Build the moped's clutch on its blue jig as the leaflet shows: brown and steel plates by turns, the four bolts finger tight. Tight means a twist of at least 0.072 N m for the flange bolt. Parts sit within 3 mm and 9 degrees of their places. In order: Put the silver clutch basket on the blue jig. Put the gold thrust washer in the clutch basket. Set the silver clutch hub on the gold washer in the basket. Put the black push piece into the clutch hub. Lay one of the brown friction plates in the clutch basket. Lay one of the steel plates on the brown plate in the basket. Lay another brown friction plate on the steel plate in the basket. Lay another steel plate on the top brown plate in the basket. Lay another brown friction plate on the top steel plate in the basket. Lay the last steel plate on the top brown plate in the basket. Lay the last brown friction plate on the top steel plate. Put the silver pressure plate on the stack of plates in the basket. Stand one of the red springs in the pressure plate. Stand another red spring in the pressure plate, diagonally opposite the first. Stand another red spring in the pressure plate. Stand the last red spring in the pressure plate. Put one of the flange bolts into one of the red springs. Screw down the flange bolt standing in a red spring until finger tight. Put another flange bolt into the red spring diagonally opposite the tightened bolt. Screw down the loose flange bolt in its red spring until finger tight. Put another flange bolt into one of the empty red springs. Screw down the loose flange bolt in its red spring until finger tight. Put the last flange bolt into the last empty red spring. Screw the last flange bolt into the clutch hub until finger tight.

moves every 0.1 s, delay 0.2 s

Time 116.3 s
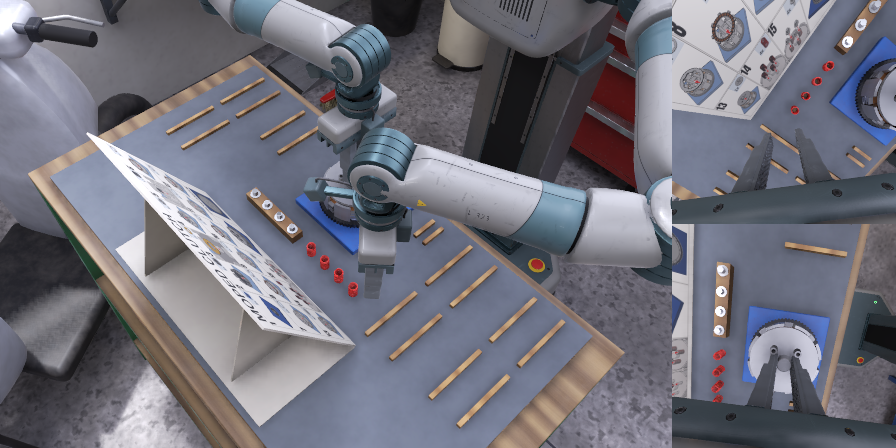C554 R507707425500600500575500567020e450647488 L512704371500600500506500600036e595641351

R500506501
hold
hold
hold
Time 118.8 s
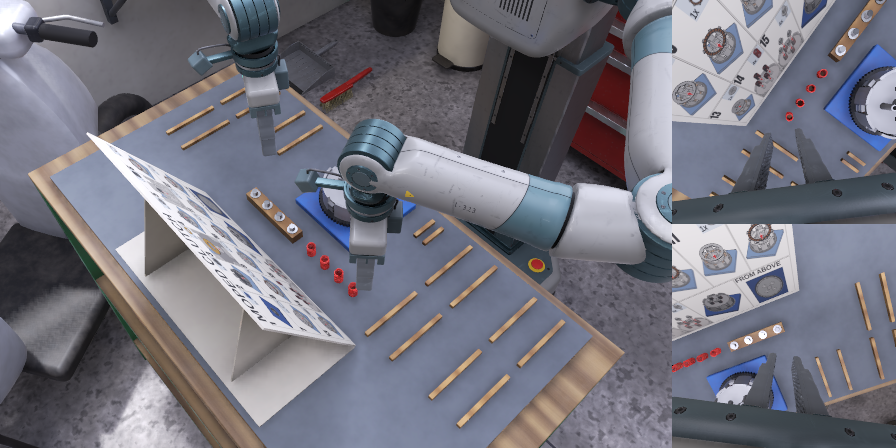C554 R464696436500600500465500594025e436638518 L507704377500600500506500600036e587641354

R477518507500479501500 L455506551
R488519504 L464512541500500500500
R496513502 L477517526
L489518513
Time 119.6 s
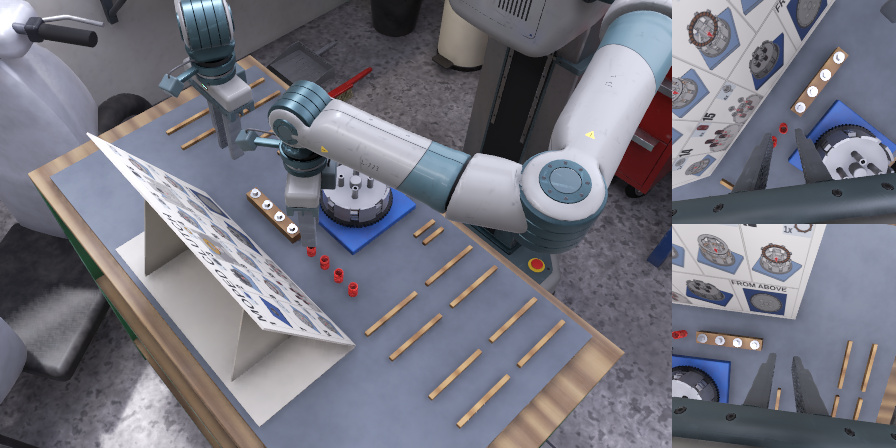C554 R451703440500600500434500575025e435641523 L487711399500600500506500600036e565645364

hold
hold
L502499500
R502499499 L503499499
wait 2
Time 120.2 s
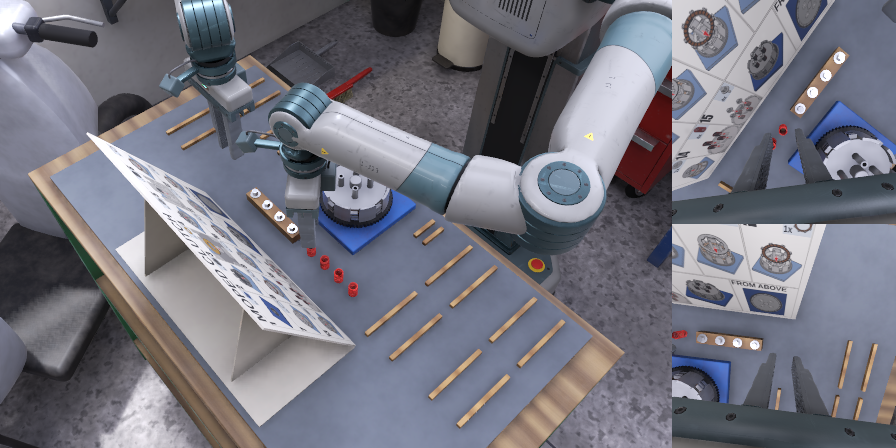C554 R451703440500600500434500576025e435641523 L487711399500600500506500600036e565645364

hold
hold
L500508500
L500517500
L500523500
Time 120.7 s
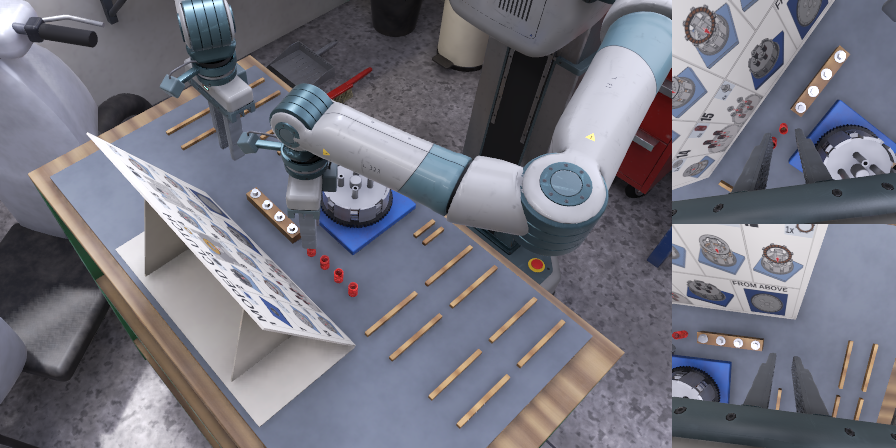C554 R451703439500600500434500576025e435641523 L487711398500600500506500600036e565646364

L500523500
L500521500
L501518501
L501512501
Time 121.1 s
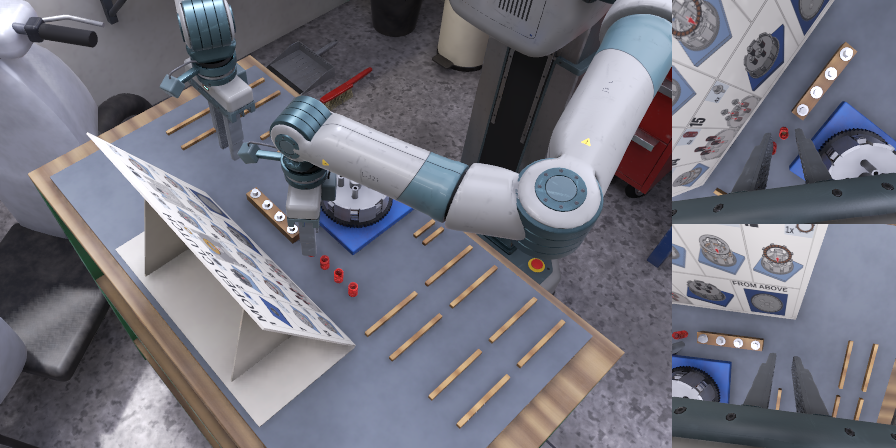C554 R451703439500600500434500576025e435641523 L487718398500600500506500600036e565650365

L501507501500500500473
L501502500
hold
hold
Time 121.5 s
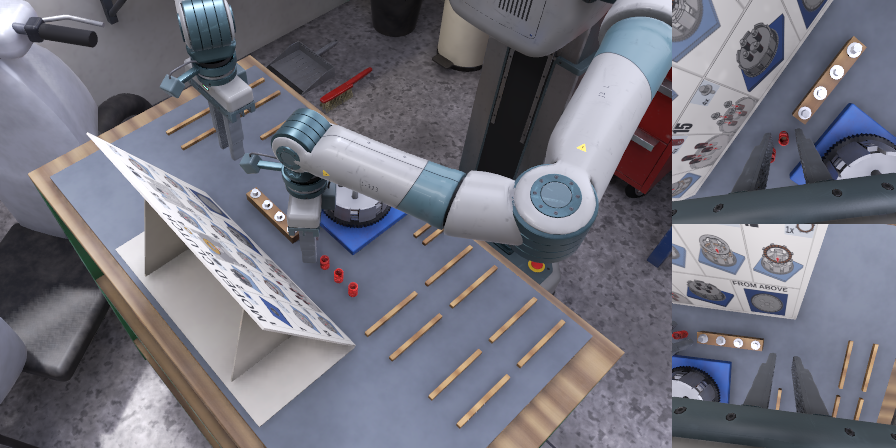C554 R451703439500600500434500576025e435641523 L487723398500600500505500600019e565652365

L501497500
L501489501500500501493e498492499
L502479502
L505464505
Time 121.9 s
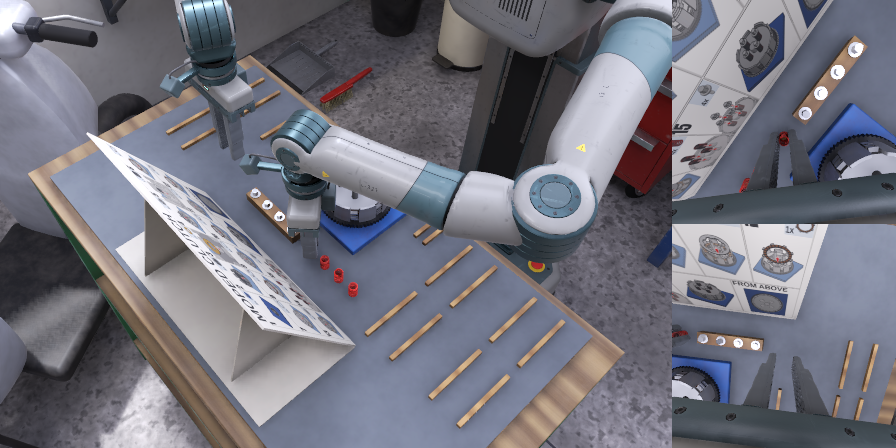C554 R451703439500600500434500576025e435641523 L487722398500600500505500600016e565651365

L510453509
L523449521
L536453534500500499500
L547461544
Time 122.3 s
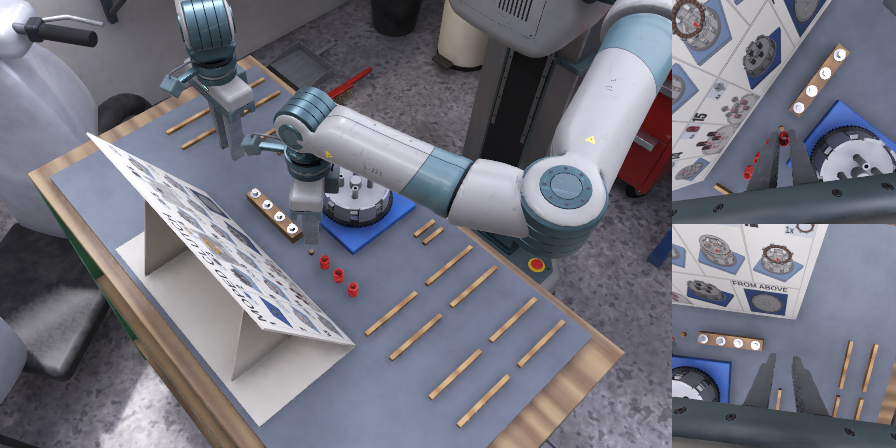C554 R451703439500600500434500576025e435641523 L489709401499600500505500600016e567644363

L551467548e506485495
L549473547
L544479542
L533491532
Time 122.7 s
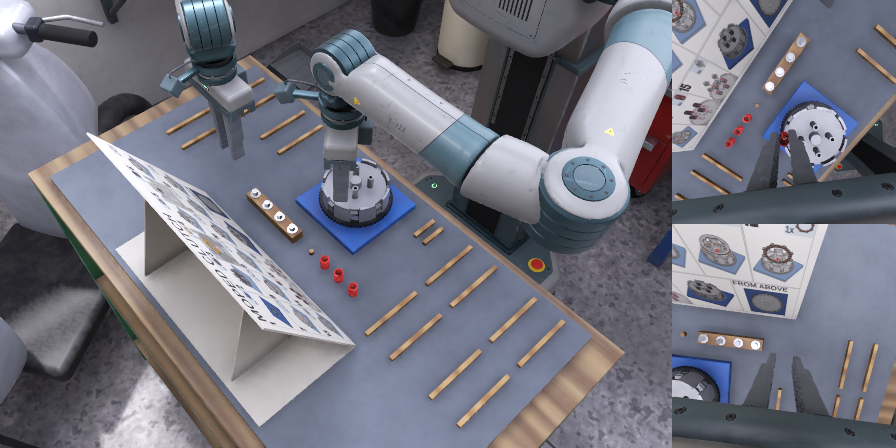C554 R451703439500600500434500576025e435641523 L504698415499600500505500600016e569639361

L523504523
L513512513
L507514507
L503512503
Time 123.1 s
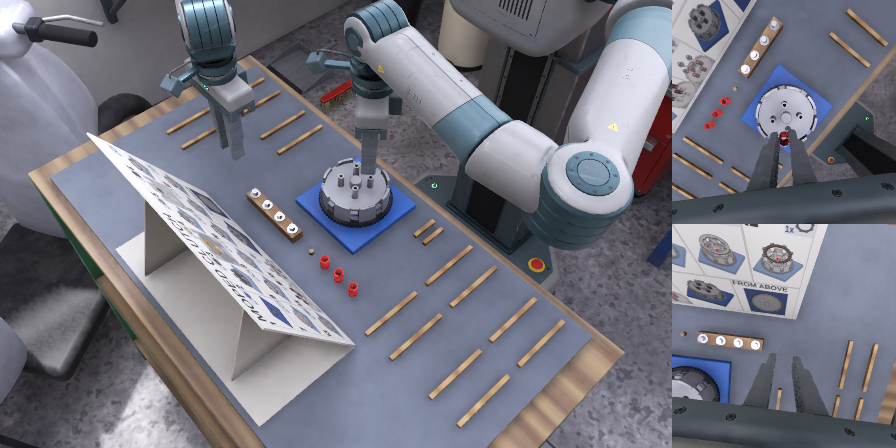C554 R451703439500600500434500576025e435641523 L513697424500600500505500600016e569639361

L503510502
hold
L502503501
hold
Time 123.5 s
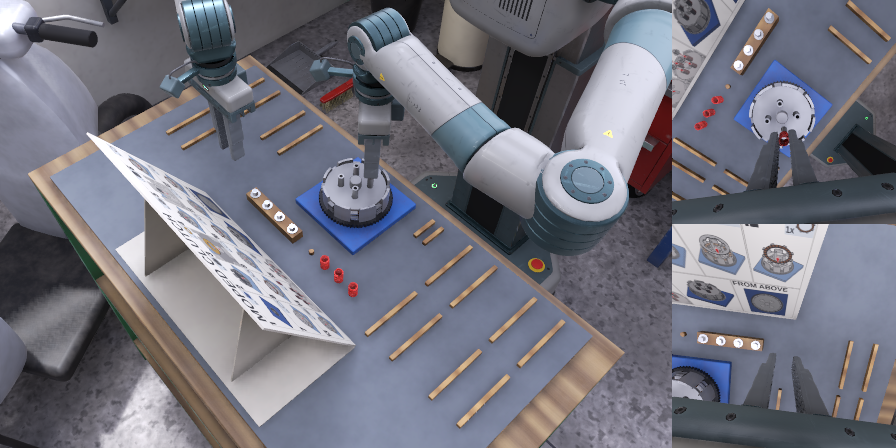C554 R451703439500600500434500576025e435641523 L513701425500600500505500600016e569642361

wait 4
L500500500
L500501501
L500503501
L501503501
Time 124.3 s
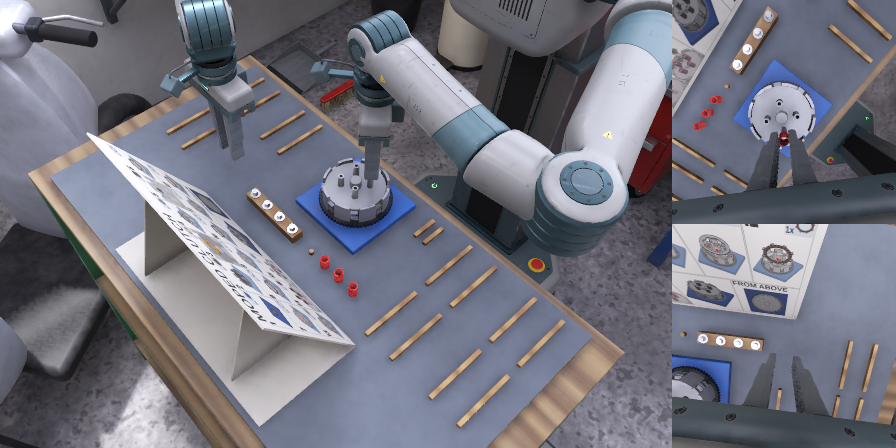C554 R451703439500600500434500576025e435641523 L513701425500600500505500600016e569642361

hold
L501501501
L501501501
L501502501
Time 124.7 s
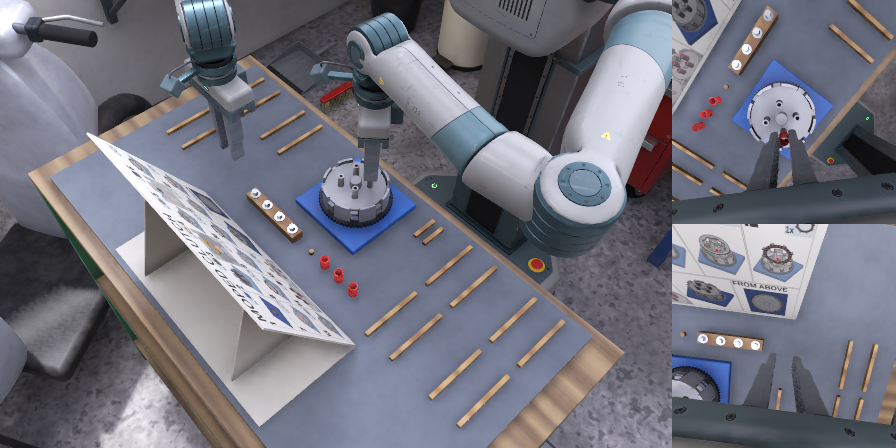C554 R451703439500600500434500576025e435641523 L513702425500600500505500600016e569643361

L501502500
L501504500
L501505500
L501506500
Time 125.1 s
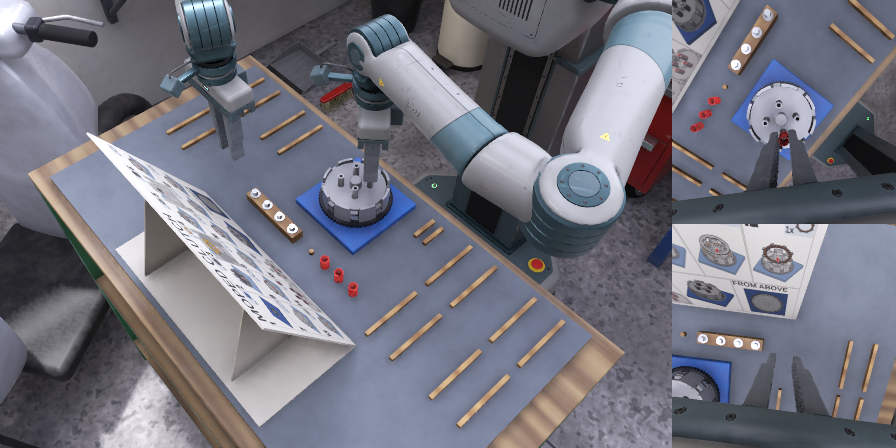C554 R451703439500600500434500576025e435641523 L513703425500600500505500600016e569644362

L501507500
L501507501
L501507501
L501506501
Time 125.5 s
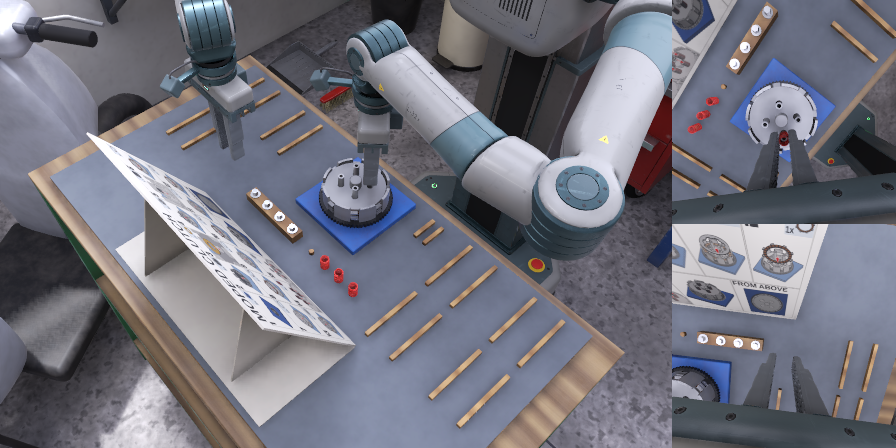C554 R451703439500600500434500576025e435641523 L513706425500600500505500600016e569645362

L501506501
hold
hold
hold
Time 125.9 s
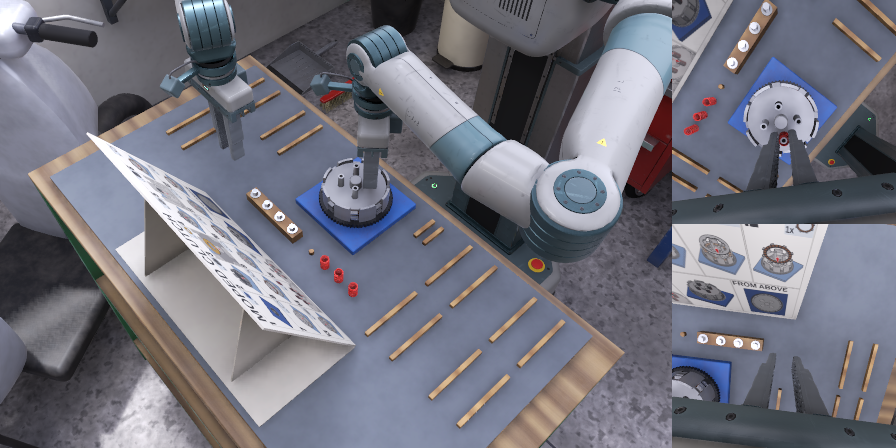C554 R451703439500600500434500576025e435641523 L513708425500600500505500600016e569647362

L501499500
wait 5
L501499501500500500514
L501499501500500500508
hold
hold
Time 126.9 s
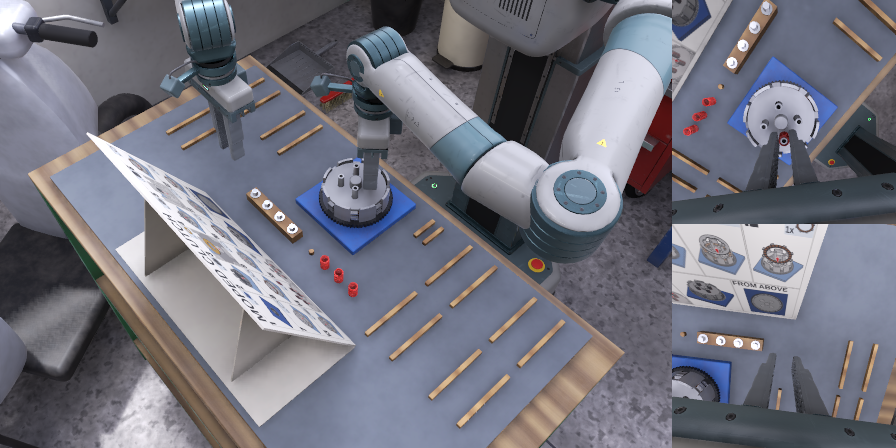C554 R451703439500600500434500576025e435641523 L513708425500600500505500600030e569647362

L501495500
L501486500
L501474500
L500460500
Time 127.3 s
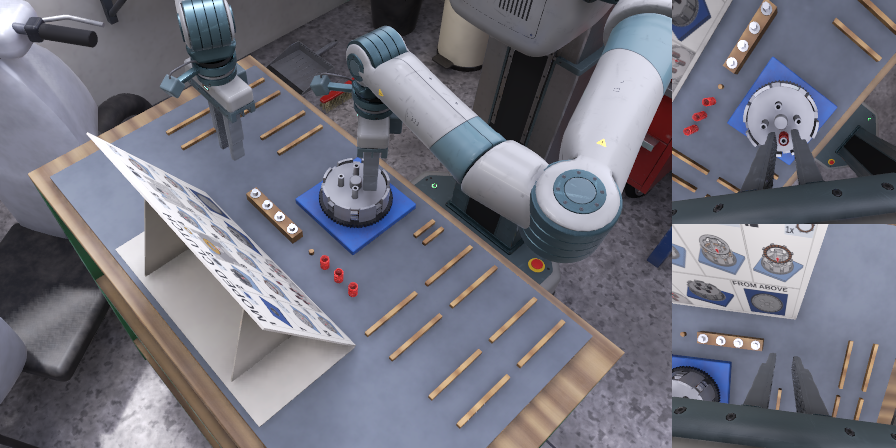C554 R451703439500600500434500576025e435641523 L513706425500600500505500600024e569646362

L496457492
L487464477
L478483461
L471504449
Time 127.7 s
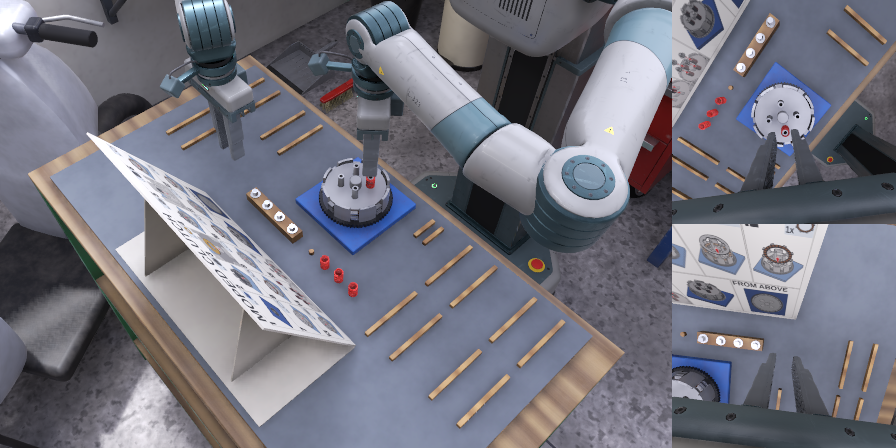C554 R451703439500600500434500576025e435641523 L511694422500600500505500600024e569638361

L468521443500500500512
L467530442
L468532447499500501500
L473532456
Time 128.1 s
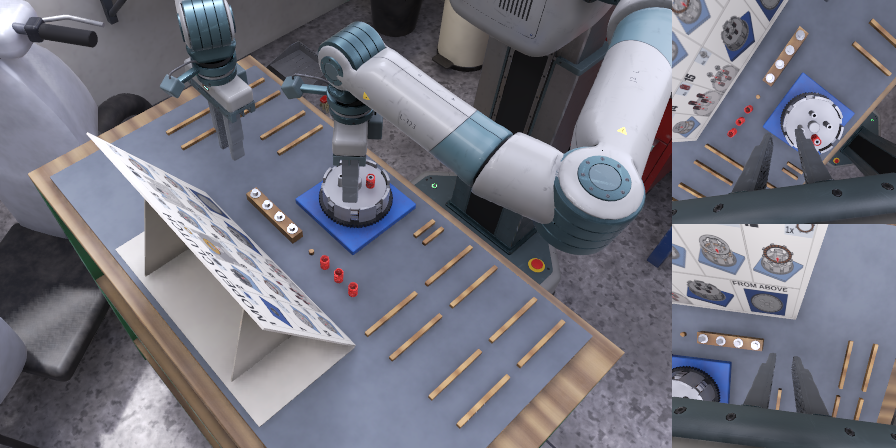C554 R451703439500600500434500576025e435641523 L501698405501600501505499600036e572640359

L481531467
L489527480
L495521490
L498513497
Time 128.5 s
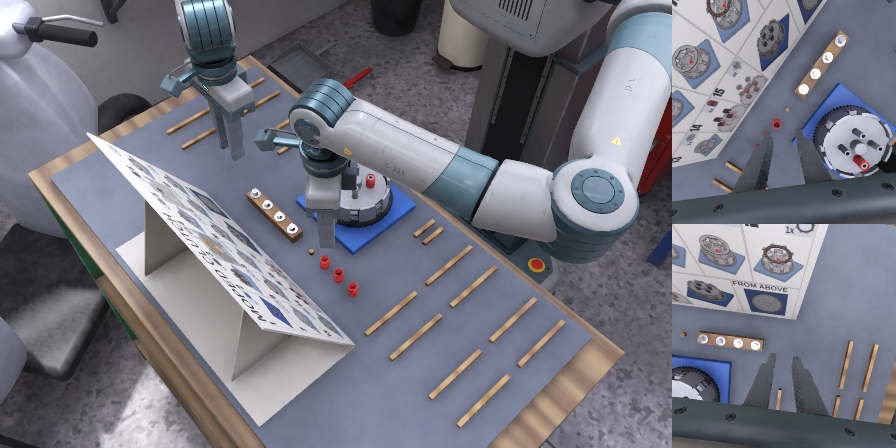C554 R451703439500600500434500576025e435641523 L494708393501600501505499600036e572645360

hold
hold
hold
hold
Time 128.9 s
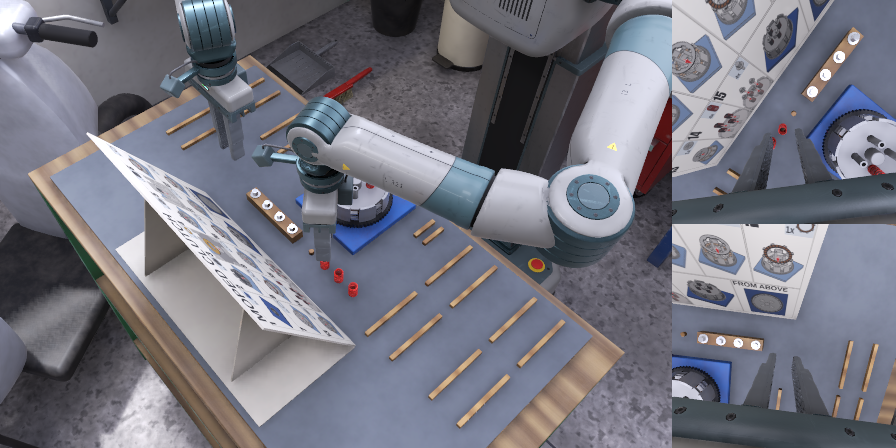C554 R451703439500600500434500576025e435641523 L493711392500600500505500600036e572647360

L501499500
L501500500e499497500
L502507499
L502515498
L501521498
L500523498
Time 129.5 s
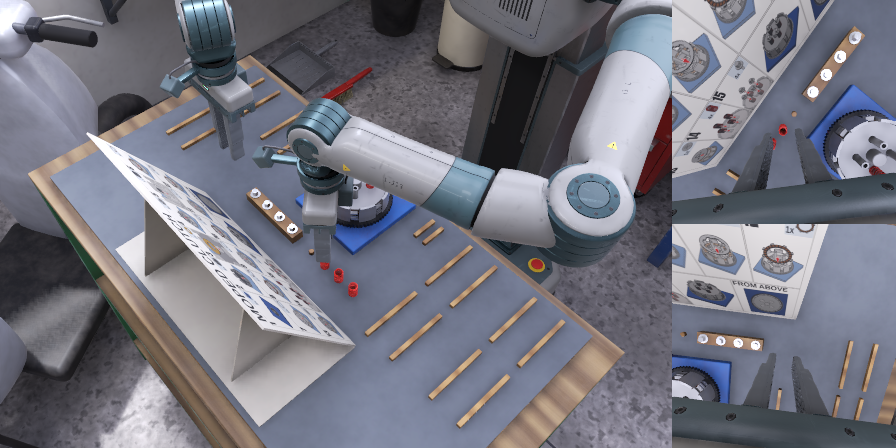C554 R451703439500600500434500576025e435641523 L493713392500600500505500600036e573647360

L500522499
L501519500
L501513501
L501507501500500500474
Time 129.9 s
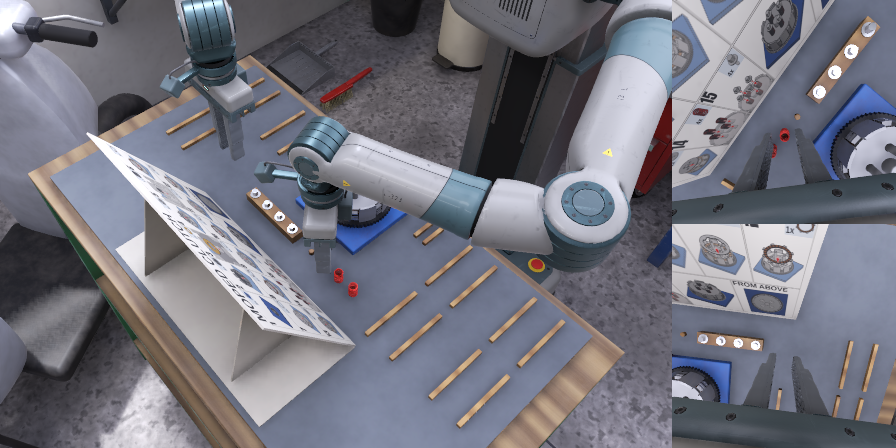C554 R451703439500600500434500576025e435641523 L493721391500600500505500600036e573651361

hold
hold
hold
L501498500
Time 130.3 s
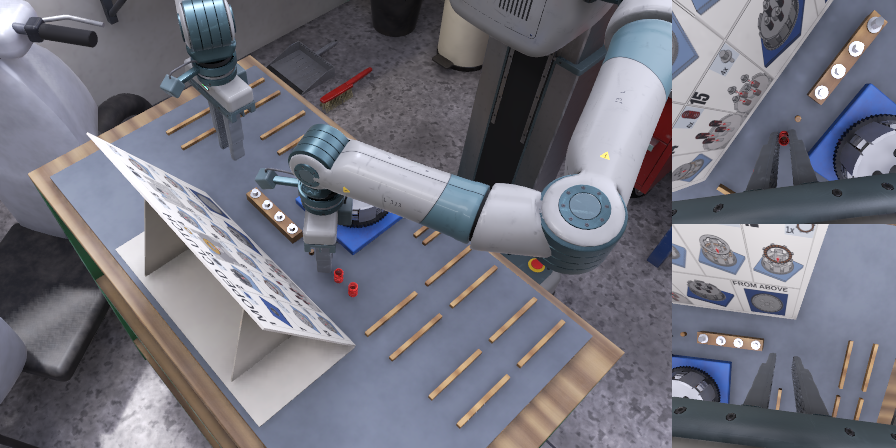C554 R451703439500600500434500576025e435641523 L493723391500600500505500600016e573652361

L501489500500500500493
L501477501
L503463513
L506455528
L510453546
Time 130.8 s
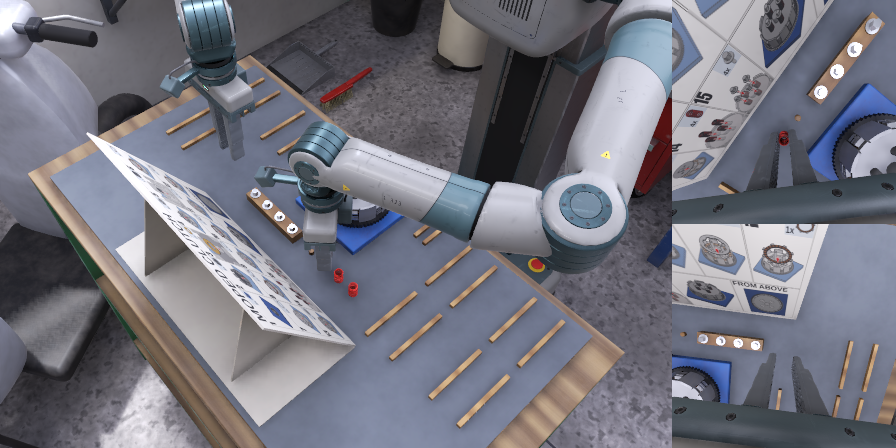C554 R451703439500600500434500576025e435641523 L493719391500600500505500600016e573649361

L513454559e479478508
L516457566
L517461565
L515474556
